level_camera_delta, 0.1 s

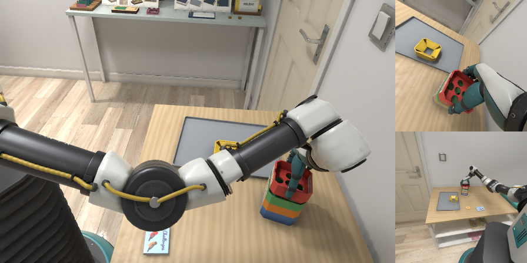R 250 504 416, -11 99 -3, 31 7 95, 88, tips 15 -6 125, 21 97 126, 4 97 125, -12 97 122, -28 93 108. Base. Camera 632, 3 66 75, 100 -4 0

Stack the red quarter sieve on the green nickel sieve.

R502503501502500496485t500532502i500483502m500488500r501494500l500500500 B500500500
